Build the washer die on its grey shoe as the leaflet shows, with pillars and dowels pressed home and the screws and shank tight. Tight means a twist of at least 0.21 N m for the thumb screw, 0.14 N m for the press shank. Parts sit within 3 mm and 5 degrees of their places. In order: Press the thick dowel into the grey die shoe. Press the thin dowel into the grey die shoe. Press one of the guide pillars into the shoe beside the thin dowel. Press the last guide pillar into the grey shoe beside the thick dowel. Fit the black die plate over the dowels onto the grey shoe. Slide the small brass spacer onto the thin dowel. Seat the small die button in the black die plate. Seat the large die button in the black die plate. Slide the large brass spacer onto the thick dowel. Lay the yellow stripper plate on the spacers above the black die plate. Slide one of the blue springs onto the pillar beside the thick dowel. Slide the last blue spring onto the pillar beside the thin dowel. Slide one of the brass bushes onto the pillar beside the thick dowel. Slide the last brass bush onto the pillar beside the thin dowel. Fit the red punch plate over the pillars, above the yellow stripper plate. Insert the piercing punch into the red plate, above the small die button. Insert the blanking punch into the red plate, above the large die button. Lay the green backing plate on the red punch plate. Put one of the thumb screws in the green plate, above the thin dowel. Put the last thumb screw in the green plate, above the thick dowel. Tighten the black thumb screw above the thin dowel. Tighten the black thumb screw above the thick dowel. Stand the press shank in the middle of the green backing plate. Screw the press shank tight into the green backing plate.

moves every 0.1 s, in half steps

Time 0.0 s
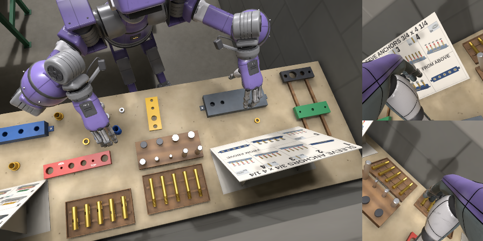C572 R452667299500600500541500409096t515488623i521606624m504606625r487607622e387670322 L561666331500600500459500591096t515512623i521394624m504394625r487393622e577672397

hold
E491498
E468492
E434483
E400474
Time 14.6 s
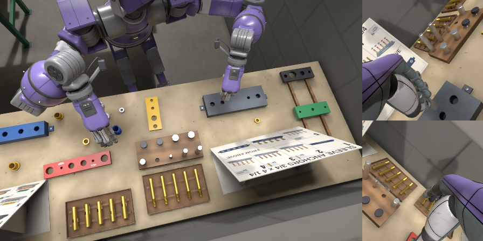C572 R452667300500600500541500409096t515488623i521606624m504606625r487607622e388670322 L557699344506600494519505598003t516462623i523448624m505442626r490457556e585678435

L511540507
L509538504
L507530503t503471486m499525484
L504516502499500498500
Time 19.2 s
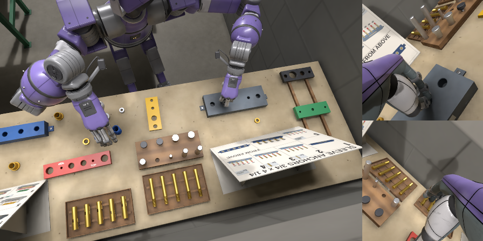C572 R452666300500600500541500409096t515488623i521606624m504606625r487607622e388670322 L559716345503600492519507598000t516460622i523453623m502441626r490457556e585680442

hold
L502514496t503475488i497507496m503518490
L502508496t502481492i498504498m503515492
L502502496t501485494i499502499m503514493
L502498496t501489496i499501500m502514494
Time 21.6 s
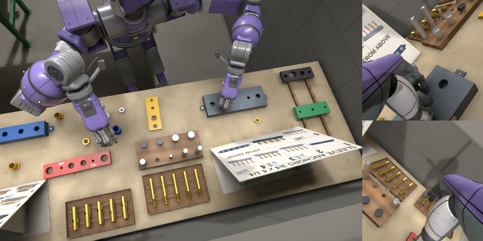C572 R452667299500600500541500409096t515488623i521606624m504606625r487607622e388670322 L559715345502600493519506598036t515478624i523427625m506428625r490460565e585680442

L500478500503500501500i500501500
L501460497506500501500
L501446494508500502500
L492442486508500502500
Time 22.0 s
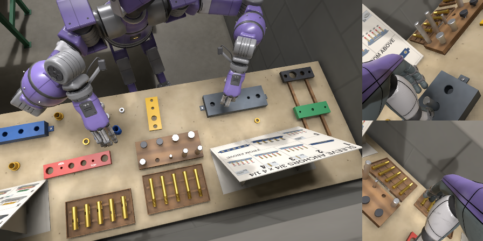C572 R452667300500600500541500409096t515488623i521606624m504606625r487607622e388670322 L559706344501600497519502598036t515478624i523428625m507428625r490460566e585679438

L474450473507500503500
L456462459
L443472446
L435478439
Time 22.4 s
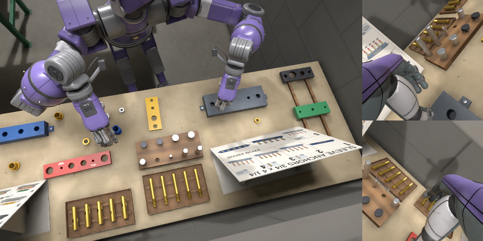C572 R452667300500600500541500409096t515488623i521606624m504606625r487607622e388670322 L550699335500600500519500598036t515478624i524428625m507428625r490460566e585680423

L432480439e480494407
L432480439
L428480436
L428482436
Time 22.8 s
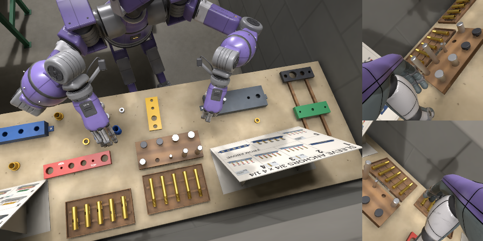C572 R452667300500600500541500409096t515488623i521606624m504606625r487607622e388670322 L535695322500600500519500598036t515478624i524428625m507428625r490460566e580679404

L428480436
L431482437
L430486435m500501500
L435490432i500501500
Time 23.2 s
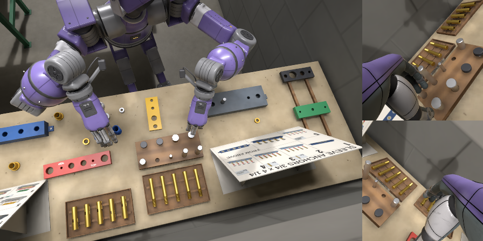C572 R452667300500600500541500409096t515488623i521606624m504606625r487607622e388670322 L521691309500600500519500598035t515478624i524428625m506428625r490460566e570676387

L438494425i500500501e442480432
L445498421t500498500i500501500m500501500e441480438
L449502421t501493499i500503499m500503499r500500499e438482442
L453508423t500498500i500502500m500501500r500500501
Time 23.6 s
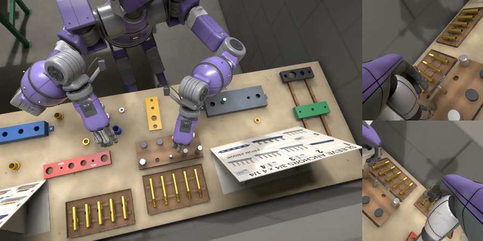C572 R452667299500600500541500409096t515488623i521606624m504606625r487607622e388670322 L510691293500600500519499598029t515474624i523430625m506430625r490460565e557673373

L459506429t500495499i500504500m500503499r500500499
L471516445t499500500i500499500m500501500r500500501
L483526464t500502500i501500500m500500501
L491538482t500503501i500499500m500499501
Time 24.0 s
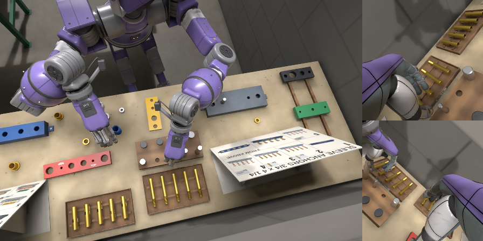C572 R452667299500600500541500409096t515488623i521606624m504606625r487607622e388670322 L504695283500600500519500598029t515474624i524430625m506431625r490460566e547672366

L496546493
L497552499
L500554500500500500500
L500552500
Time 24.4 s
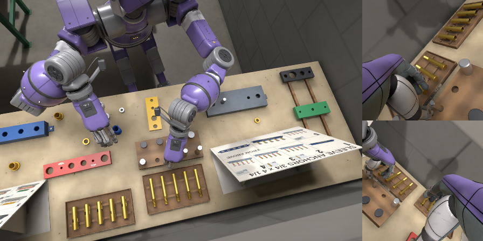C572 R452667300500600500541500409096t515488623i521606624m504606625r487607622e388670322 L503706282500600500519500598030t515476625i524430625m506431626r490460566e547678366

L503554501
L503548501
L501538502
L498524501
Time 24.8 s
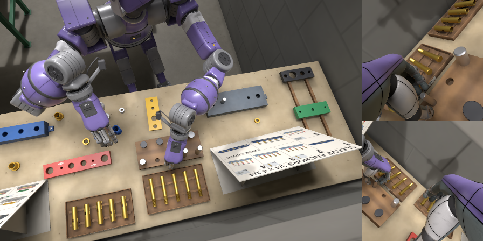C572 R452667299500600500541500409096t515488623i521606624m504606625r487607622e388670322 L504714282500600500519500598030t515476625i524430625m506431626r490460566e548684367

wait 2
Lt500498500m500501500
L497500499i500502500
L496500500t500494499m500503499r500500499
Lt500497500m500503500r500500499
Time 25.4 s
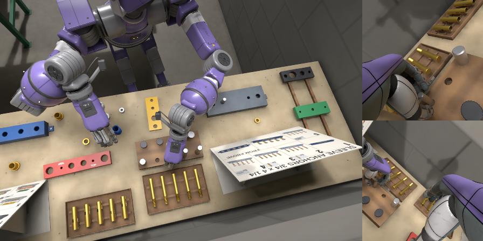C572 R452667299500600500541500409096t515488623i521606624m504606625r487607622e388670322 L503715282500600500519500598026t515473624i524432625m506432625r490460566e548684367

Lt500498500m500501500r499500500
Lt500495499i500502499m500502499r500500499
Lt500500499i501500500m500501500r500500501
Lt500497499i500501500m500503499r501500500
Lt500498501i500503501m500504501r500500501
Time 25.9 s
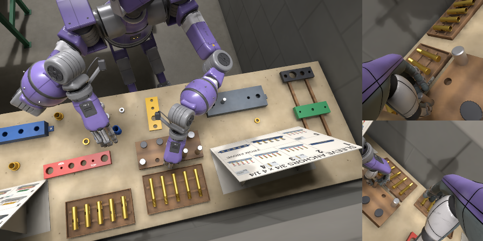C572 R452667299500600500541500409096t515488623i521606624m504606625r487607622e388670322 L503715282500600500519500598020t515469623i524433625m506435625r490460566e548684367

Lt500498501m500504500
Lt500498500i500505500m500504500
Lt500496500i500506500m500505500
Li500506500m500505500
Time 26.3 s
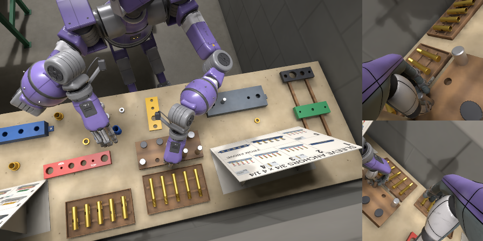C572 R452667299500600500541500409096t515488623i521606624m504606625r487607622e388670322 L503715282500600500519500598011t515466624i524439626m506441625r490460566e548684367

Lt500497500i500506500m500505500
Lt499500500i500506500m500501500
Lt500501500i500506500
Lt500497499i499502499m500502499
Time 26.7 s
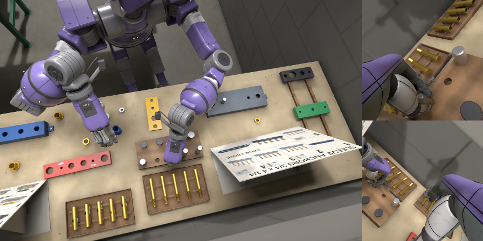C572 R452667299500600500541500409096t515488623i521606624m504606625r487607622e388670322 L503715282500600500519500598006t515466625i524446626m507443626r490460566e548684367

Lt501490497i499503498m499505498r500500498
Lt501486496i499504498m499507497r500500497
Lr500500497
Li499505498m500507497r500500497
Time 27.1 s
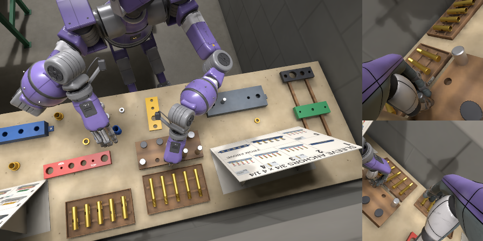C572 R452667299500600500541500409096t515488623i521606624m504606625r487607622e388670322 L503715282500600500519500598002t516462624i524446625m506444625r490460563e548684367

L500490500t500490497r500500497e502488499
L500480500r500500497
L500472500r500500497
L500470500
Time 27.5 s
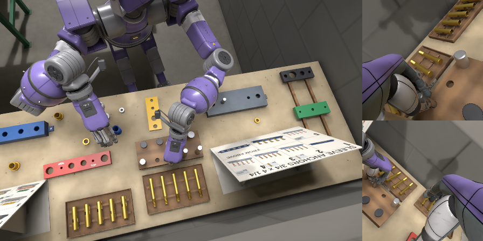C572 R452667300500600500541500409096t515488623i521606624m504606625r487607622e388670322 L503711282500600500519500598002t515463624i524447625m506444625r490460559e548682367

L499462498i499503499r500499497
L501450497
L501434502
L504424510r500499499
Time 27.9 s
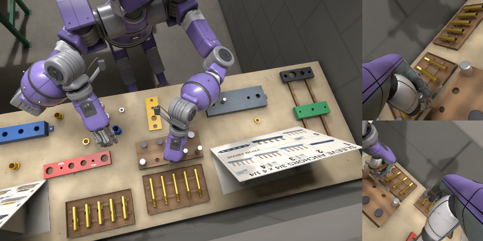C572 R452667299500600500541500409096t515488623i521606624m504606625r487607622e388670322 L503700282500600500519500598002t516462624i524447625m506443626r490459557e547677366

L506436529
L512458551
L523476573e555496537
L528488584t500488496i498505498m500509496r500499499e564502547
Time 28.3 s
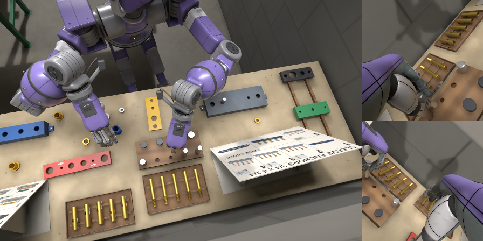C572 R452667299500600500541500409096t515488623i521606624m504606625r487607622e388670322 L506692292500600499519501598002t516462624i524447625m506443626r490458556e553673370

L538494585t500487495
L545496578t500485494i498506497m499510495
L557498566503498501500
L566500558
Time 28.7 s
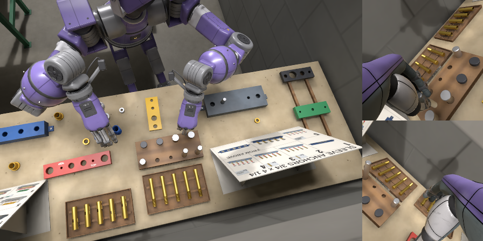C572 R452667299500600500541500409096t515488623i521606624m504606625r487607622e388670322 L516691309500600499518501598002t515462624i523447625m506444625r490457555e566675381

L576500552i499506498
L580502547500498500500
L582502546500496500500t500488495i499505498e544502572
L584502545t499490497m500509496
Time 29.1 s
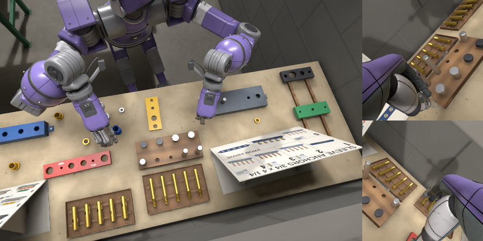C572 R452667299500600500541500409096t515488623i521606624m504606625r487607622e388670322 L531691318500600499516501599002t515462624i524447625m506444625r490457555e576677395

L585502547503498501500t499491497i499503499m500508496
L584504545503498501500
L584502545502496499500
L582502546
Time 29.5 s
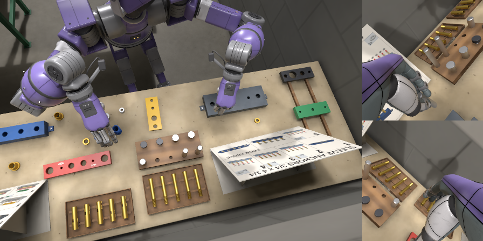C572 R452667299500600500541500409096t515488623i521606624m504606625r487607622e388670322 L548692327500600500515500599002t515462624i523447625m506444625r490457555e582678410

L582502546500498500500
L582502546500498500500e514492573
L581504544500496500500
L583504543
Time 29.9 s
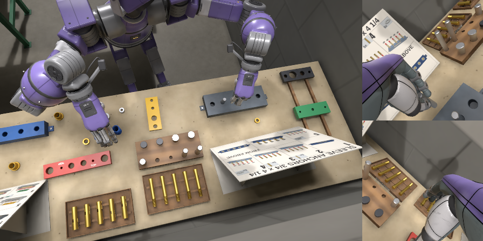C572 R452667300500600500541500409096t515488623i521606624m504606625r487607622e388670322 L567692338500600499512501599002t515462624i523447625m506444625r490457555e585677425

L583504543
L584500545502496499500
L571506539t499488496i499504499m500509496
L555512529t499489496i499503499m500508496
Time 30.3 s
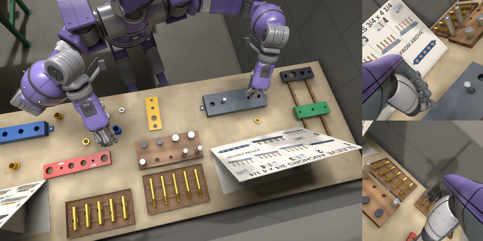C572 R452667300500600500541500409096t515488623i521606624m504606625r487607622e388670322 L583693346500600500511500599002t515462624i523447625m506444625r490457555e586676436

L539520521t499490497
L527524514
L518530510
L513532506
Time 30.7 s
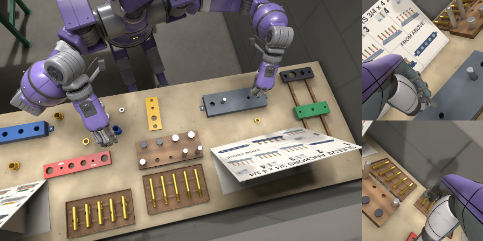C572 R452667299500600500541500409096t515488623i521606624m504606625r487607622e388670322 L588699349500600500511500599002t515463624i523447625m506444625r490457555e585676441

L512538504
L511538503
L509532504
L507526503
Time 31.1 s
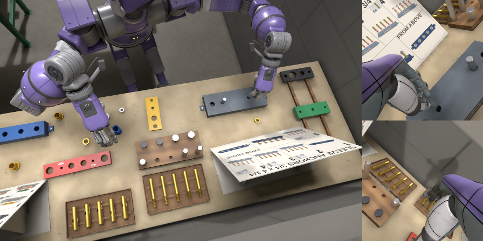C572 R452667299500600500541500409096t515488623i521606624m504606625r487607622e388670322 L590706350500600500511500599002t515463624i523447625m506444625r490457555e585677443

L504514502
L501506502
hold
hold
L498504501
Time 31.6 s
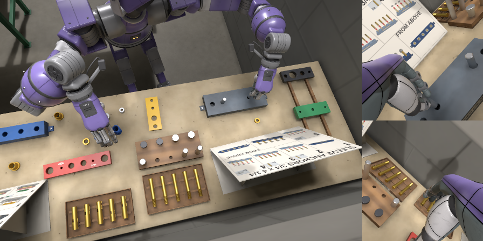C572 R452667299500600500541500409096t515488623i521606624m504606625r487607622e388670322 L590707350500600500511500599002t515463624i523447625m506444625r490457555e585677444

L498506501497500499500
L498508501
L498506501497500499500
L498506501
